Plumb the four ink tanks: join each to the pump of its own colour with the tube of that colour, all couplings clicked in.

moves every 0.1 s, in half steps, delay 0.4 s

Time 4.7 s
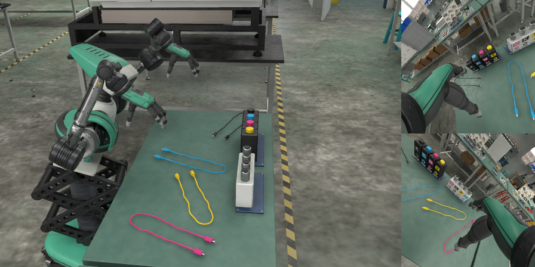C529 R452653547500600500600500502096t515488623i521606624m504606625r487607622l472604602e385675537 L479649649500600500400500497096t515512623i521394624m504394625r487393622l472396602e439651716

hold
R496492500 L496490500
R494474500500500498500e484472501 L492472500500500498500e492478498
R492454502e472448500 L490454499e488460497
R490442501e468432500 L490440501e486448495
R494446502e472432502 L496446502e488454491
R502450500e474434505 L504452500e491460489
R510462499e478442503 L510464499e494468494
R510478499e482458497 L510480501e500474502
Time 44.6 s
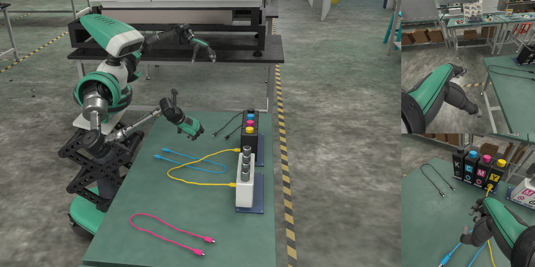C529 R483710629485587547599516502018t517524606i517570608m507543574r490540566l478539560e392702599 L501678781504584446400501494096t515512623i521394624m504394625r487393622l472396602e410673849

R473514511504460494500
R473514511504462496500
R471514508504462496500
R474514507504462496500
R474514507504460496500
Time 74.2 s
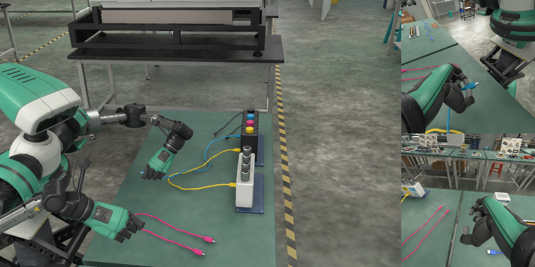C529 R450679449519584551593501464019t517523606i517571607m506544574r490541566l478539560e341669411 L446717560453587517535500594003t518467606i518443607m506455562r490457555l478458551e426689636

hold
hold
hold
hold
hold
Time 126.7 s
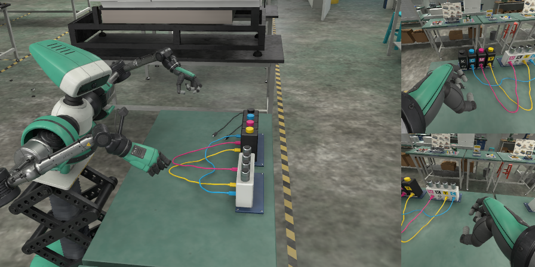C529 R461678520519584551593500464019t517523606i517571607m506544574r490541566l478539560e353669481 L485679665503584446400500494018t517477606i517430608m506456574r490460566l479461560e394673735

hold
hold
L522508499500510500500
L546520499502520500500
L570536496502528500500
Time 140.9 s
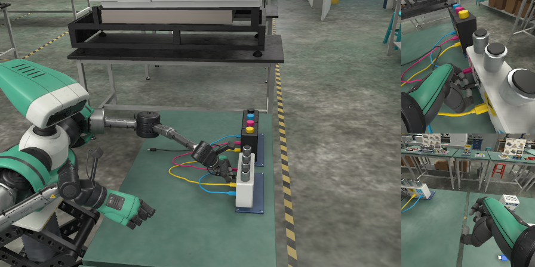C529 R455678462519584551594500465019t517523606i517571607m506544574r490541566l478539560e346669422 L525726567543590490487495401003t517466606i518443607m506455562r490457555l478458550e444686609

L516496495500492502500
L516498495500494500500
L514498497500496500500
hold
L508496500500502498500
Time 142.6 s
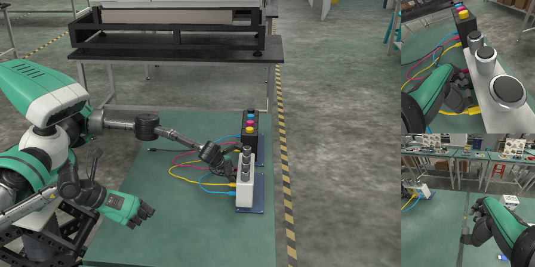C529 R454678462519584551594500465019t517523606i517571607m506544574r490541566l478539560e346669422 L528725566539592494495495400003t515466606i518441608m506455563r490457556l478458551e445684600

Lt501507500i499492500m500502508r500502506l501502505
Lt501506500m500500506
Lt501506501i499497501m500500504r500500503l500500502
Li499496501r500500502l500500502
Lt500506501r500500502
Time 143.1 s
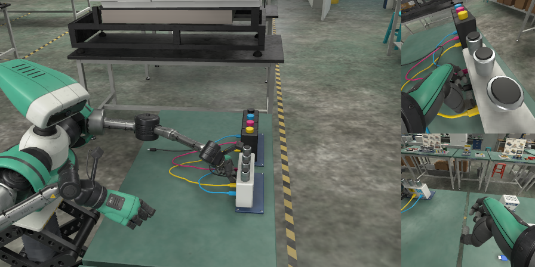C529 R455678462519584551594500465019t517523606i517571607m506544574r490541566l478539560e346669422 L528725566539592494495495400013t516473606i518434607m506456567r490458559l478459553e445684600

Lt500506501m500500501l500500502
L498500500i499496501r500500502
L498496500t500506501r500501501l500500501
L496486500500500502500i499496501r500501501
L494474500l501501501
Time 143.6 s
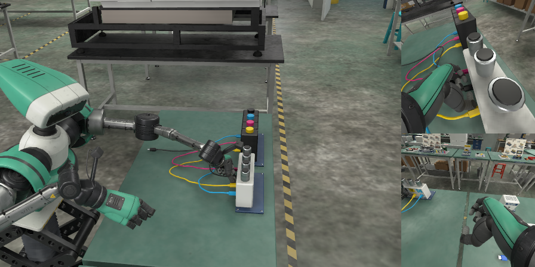C529 R455678462519584551594500465019t517523606i517571607m506544574r490541566l478539560e346669422 L528725567539592493495495400016t517475606i517431607m506457574r490459564l478460558e445684600

L490462499i500499500
L484452501t499498500i500502499
L471446508t500496500
L455442518i500502500e499478552
L445440525500508498500i500501500
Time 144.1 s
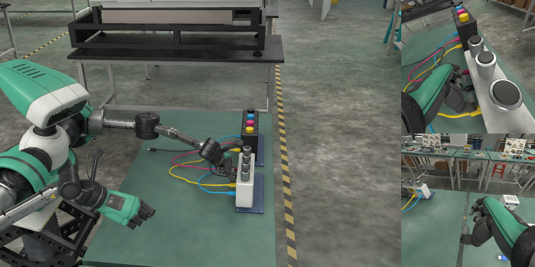C529 R455678462519584551594500465019t517523606i517571607m506544574r490541566l478539560e346669422 L527722566538592493495495400023t517480607i516427608m506457574r490460566l478461559e445683601

L444444529500522496500e489476590
L446450531500534496500e481464599
L448456535500538498500e473458599
L450460535500538498500e467472590
L454462538500538498500e461486586
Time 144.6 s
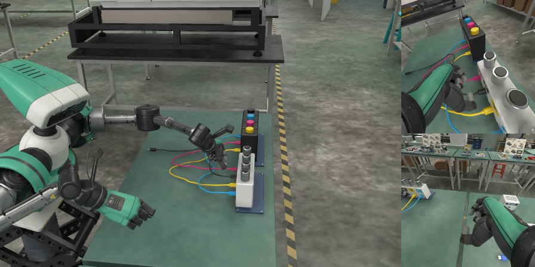C529 R455679462519584551594500465019t517523606i517571607m506544574r490541566l478539560e346670422 L519708569539592493493495400019t517477607i517429608m506457574r490460566l479461560e445678611

L456466540500538496500e455492584
L458468542498536496500
L460468542498536496500
L462470542498536496500
L462474542498538498500
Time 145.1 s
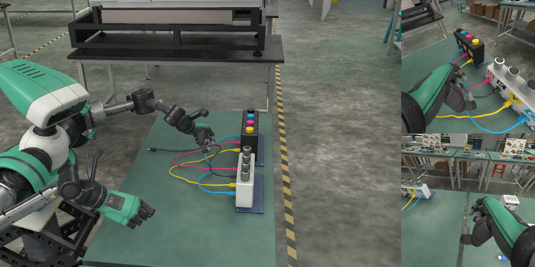C529 R455678462519584551594500465019t517523606i517571607m506544574r490541566l478539560e346669422 L505697578538590480461496408018t517476607i517430608m506457574r490460566l479461560e437671636

L464476542498538498500
L466476542496538496500
L468478540496538496500
L468478538496536498500
L468478536496536498500
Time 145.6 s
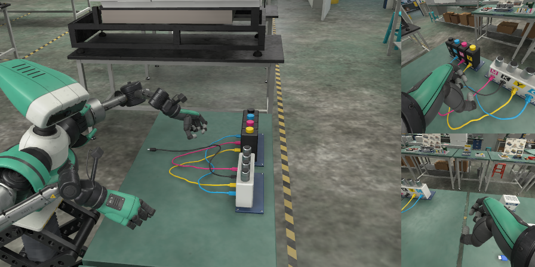C529 R455678462519584551594500465019t517523606i517571607m506544574r490541566l478539560e346669422 L495689588533589467433498426018t517476607i517430608m506457574r490460566l479461560e422672657

L468482536496538498500
L470484534496538498500
L472486533496536498500
L472488531496536498500
L477490527496534498500
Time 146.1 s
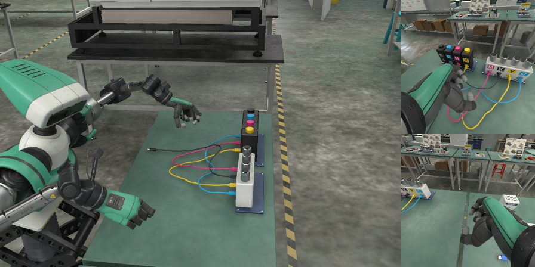C529 R455678462519584551594500465019t517523606i517571607m506544574r490541566l478539560e346669422 L486683598523587455412498453018t517476607i517430608m506457574r490460566l479461560e403673670

L481490521496530498500
L487494513496522498500
L494498506
hold
hold
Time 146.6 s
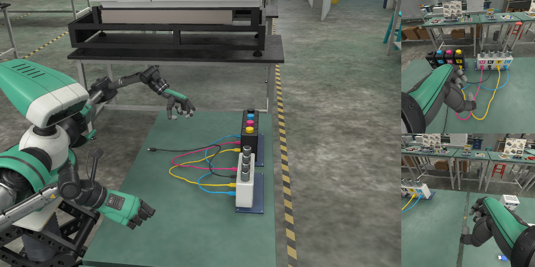C529 R455678462519584551594500465019t517523606i517571607m506544574r490541566l478539560e346669422 L478680605508585447401500484018t517476607i517430608m506457574r490460566l479461560e387673675

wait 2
B500502500
B500507500
B500512500
B499517500
B499522500
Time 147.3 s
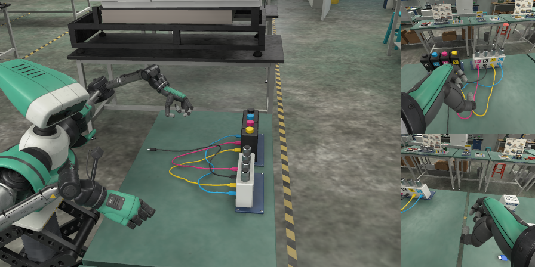C529 R455678462519584551594500465019t517523606i517571607m506544574r490541566l478539560e346669422 L476679607504584445400500493018t517476607i517430608m506457574r490460566l479461560e384673676

B499528500
B499532500
B499536501
B499540501
B499545500
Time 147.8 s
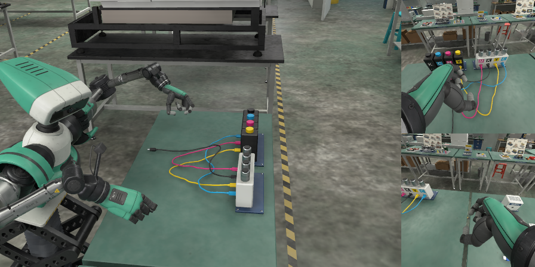C529 R455679469519584551594500465019t517523606i517571607m506544574r490541566l478539560e347669429 L477679614504584446400500493018t517476607i517430608m506457574r490460566l479461560e385673683

B499549500
B499552501
B498555501
B498559500
B498561500
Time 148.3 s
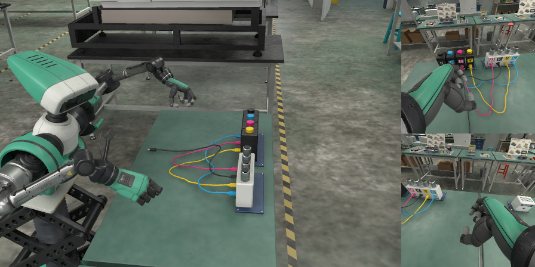C529 R458679488519584551594500466019t517523606i517571607m506544574r490541566l478539560e349669448 L479679633504584446400500493018t517476607i517430608m506457574r490460566l479461560e387673702

B498563500
B498565501
B498567501
B498568501
B498568500
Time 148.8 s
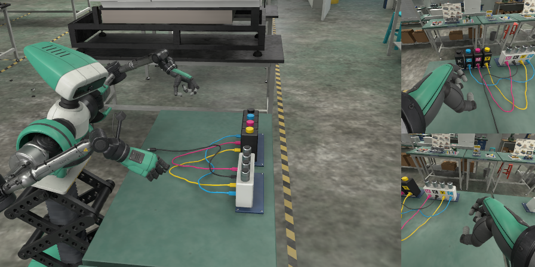C529 R461678518518584551594500466019t517523606i517571607m506544574r490541566l478539560e353669478 L482679663504584445400500493018t517476607i517430608m506457574r490460566l479461560e390673732

B498568500
B498568500
B498568501
B498568501
B498567501
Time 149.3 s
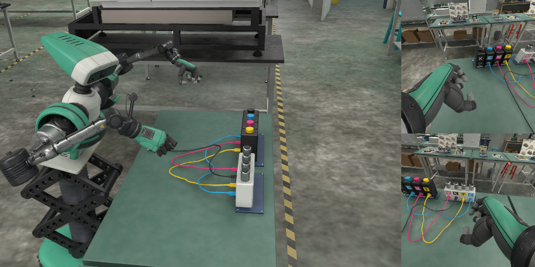C529 R465678553518584551594500466019t517523606i517571607m506544574r490541566l478539560e357669513 L486679699504584445400500493018t517476607i517430608m506457574r490460566l479461560e394673767

B499564500
B499562500
B498560500
B498557501
B498554501
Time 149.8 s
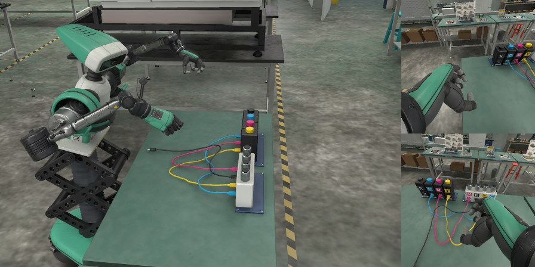C529 R469678589518584551594500466019t517523606i517571607m506544574r490541566l478539560e361669548 L489679734504584445400500492018t517476607i517430608m506457574r490460566l479461560e397673802

B499551501
B499547500
B499543500
B499539500
B499535500
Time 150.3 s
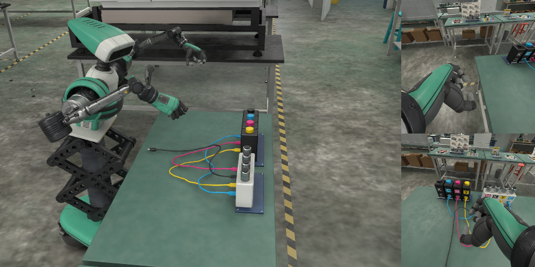C529 R472678620518584551594500466019t517523606i517571607m506544574r490541566l478539560e364669579 L492679765505584445400500492018t517476607i517430608m506457574r490460566l479461560e400673833

B499530500
B499526501
B499521501
B499515500
B500510500
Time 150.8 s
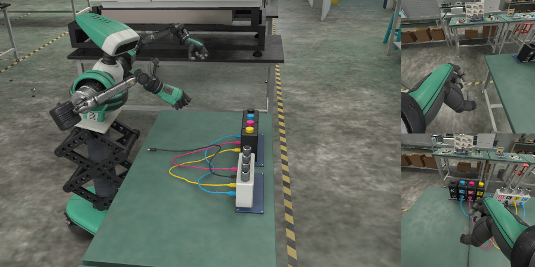C529 R475678642518584551594500466019t517523606i517571607m506544574r490541566l478539560e367669601 L495679787505584445400500492018t517476607i517430608m506457574r490460566l479461560e402673855

hold
hold
hold
hold
hold
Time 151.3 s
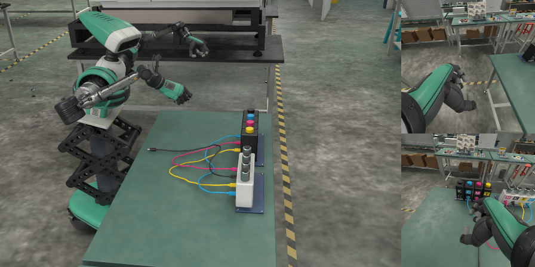C529 R476678652518584551594500466019t517523606i517571607m506544574r490541566l478539560e368669611 L495679798505584445400500492018t517476607i517430608m506457574r490460566l479461560e403673865

hold
hold
hold
R494502498500490500500
R490504495500480500500
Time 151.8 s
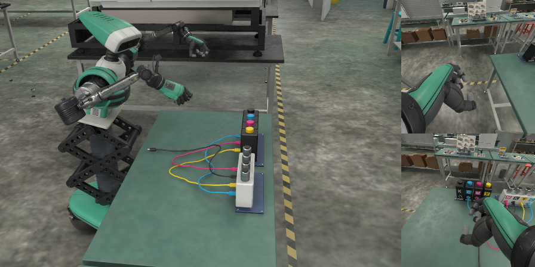C529 R476678652518584551594500466019t517523606i517571607m506544574r490541566l478539560e368669611 L496679797505584445400500492018t517476607i517430608m506457574r490460566l479461560e403673865

R484508495500472500500
R482512495498466500500
R480512493498462500500
R480512493500462500500
R480514491500462500500
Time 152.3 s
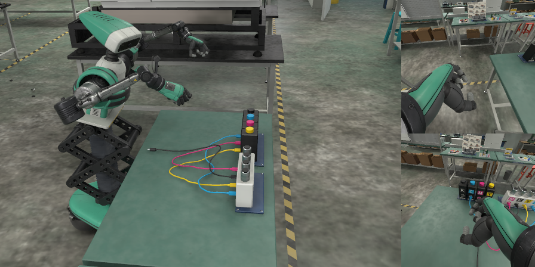C529 R475679652513584553597500475019t517523606i517571607m506544574r490541566l478539560e367669611 L496679798505584445400500492018t517476607i517430608m506457574r490460566l479461560e403673865

R478518491500462500500
R476520491500462500500
R476522493498462500500
R478522491498462500500
R478522491498462500500
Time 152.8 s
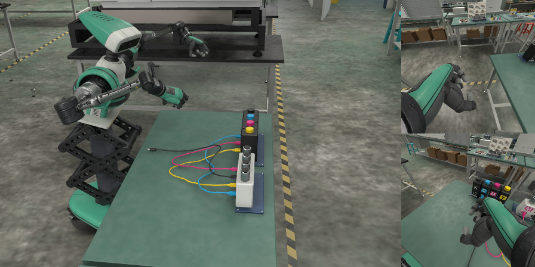C529 R469683650495584553600500509019t517523606i517571607m506544574r490541566l478539560e367669611 L496679797505584445400500492018t517476607i517430608m506457574r490460566l479461560e403673865

R476524491500462500500
R476526491500462500500
R476526491498462500500
R476528493498462500500
R476530493498462500500
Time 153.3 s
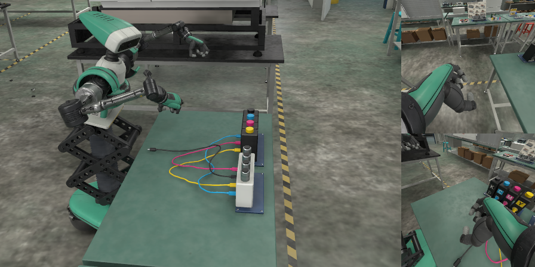C529 R462689647478585548591500542019t517523606i517571607m506544574r490541566l478539560e371672610 L496679797505584445400500492018t517476607i517430608m506457574r490460566l479461560e403673865

R476532491500462500500
R476534491500462500500
R476536493500464500500
R476538493498464500500
R478540493498462500500
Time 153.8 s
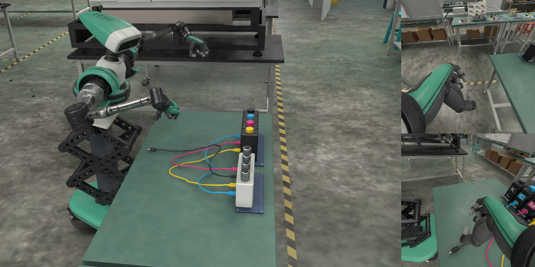C529 R455696645464586537571500570019t517523606i517571607m506544574r490541566l478539560e376676610 L496679797505584445400500492018t517476607i517430608m506457574r490460566l479461560e403673865

R480542493498462500500
R482542495500462500500
R484544495500462500500
R484546495500464500500
R484554497498468498500
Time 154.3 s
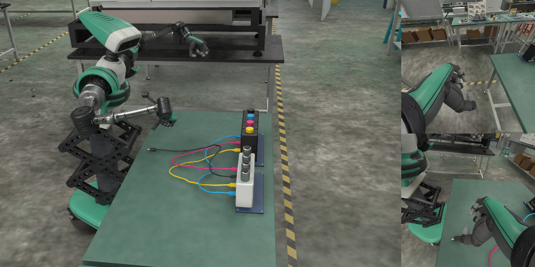C529 R449706642454586522543500590019t517523606i517571607m506544574r490541566l478539560e381680610 L496679797505584445400500492018t517476607i517430608m506457574r490460566l479461560e403673865

R484562497498474498500
R486562497500484500500
R490552497
R494534498
R496516500
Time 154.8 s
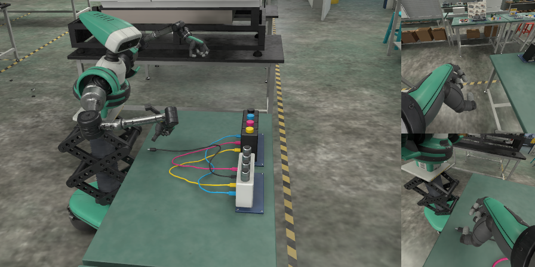C529 R445720640450587507513500599019t517523606i517571607m506544574r490541566l478539560e386686611 L496679797505584445400500492018t517476607i517430608m506457574r490460566l479461560e403673865

hold
hold
hold
R502516496500504500500t501505500i501495500
R502532492500508500500
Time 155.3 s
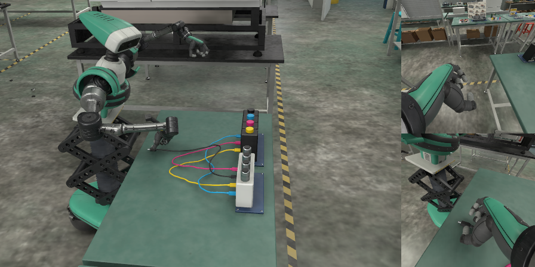C529 R443729640450586505509500600019t517523606i517571607m506544574r490541566l478539560e386688611 L496679797505584445400500492018t517476607i517430608m506457574r490460566l479461560e403673865

R500538494i500495500
R500530494t500502500i500495500
R498518496i500495500
R498512494t499501500
Rt499502501i500496501
R496512494t499503501i500496501
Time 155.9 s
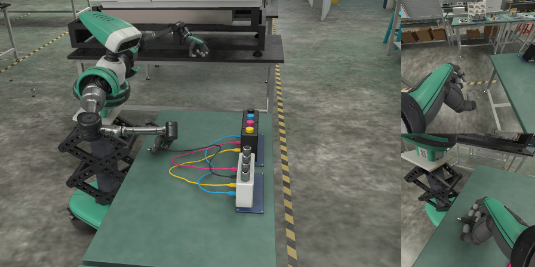C529 R443735639450586507512500599012t518528607i518566607m506544574r490541566l478539560e385688611 L496679797505584445400500492018t517476607i517430608m506457574r490460566l479461560e403673865

Rt498504501
Rt499503501i500501501
Rt499505498i501495498m500500499r500500499l501500499
R498512498t500512494i502488494m500500497r500500497l501500497
Rt501517491i503482491
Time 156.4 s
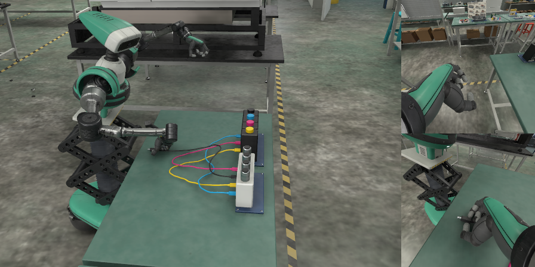C529 R443736638451587507512499599007t519531606i518561607m506544574r490541566l478539560e385689611 L495679798505584445400500492018t517476607i517430608m506457574r490460566l479461560e403673865

R498510498m500500497r500500497l501500497
Rt501517492m500500497r500500497l501500497
R496508498m500500497
Rm500500497r500500497l500500498
R496506500t500517491i502484492m501500497r500500497l500500498
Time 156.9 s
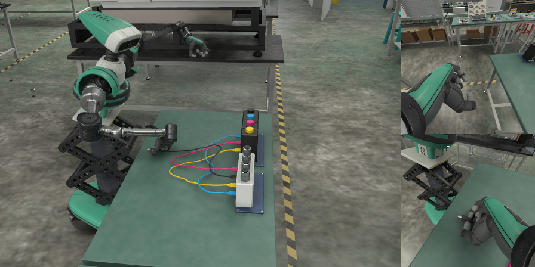C529 R443736637451587506512500599002t519534605i519558605m506544572r490541564l479539558e385689611 L495679798505584445400500492018t517476607i517430608m506457574r490460566l479461560e403673865

R496498500
R498490500500502500500m500500497r500501498l500501498
R508478502500508500500e498486498
R516468507500512500500t501513492i501487493m500500497r499501498
R514476505500510500500t501509495i500491496m500501498r499501498l500501499
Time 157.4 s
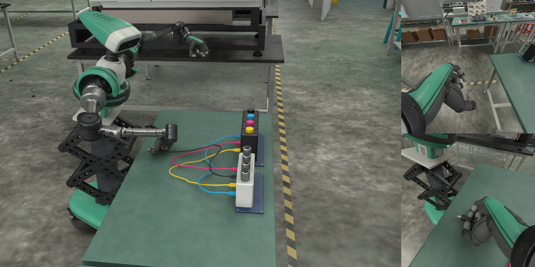C529 R443736637450587506512500599001t520535605i519558606m506544567r490540559l479539554e385689611 L496679798505584445400500492018t517476607i517430608m506457574r490460566l479461560e403673865

Rt501507496i499493497
Rr500501499l500501499
Rr500502499l500501499
hold
hold
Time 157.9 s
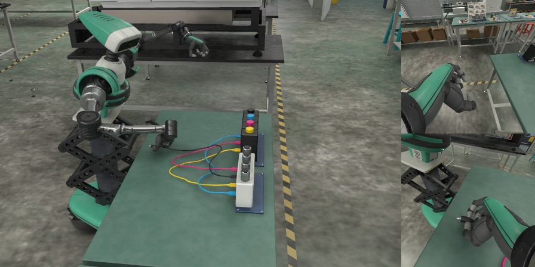C529 R445731638451587509519500598002t517535606i521558607m506544563r490541557l479540552e385687611 L496679798505584445400500492018t517476607i517430608m506457574r490460566l479461560e403673865

hold
R508486504498508500500
R518474507498518500500
R522472507498528500500
R522478507498534500500
R522482507498538500500
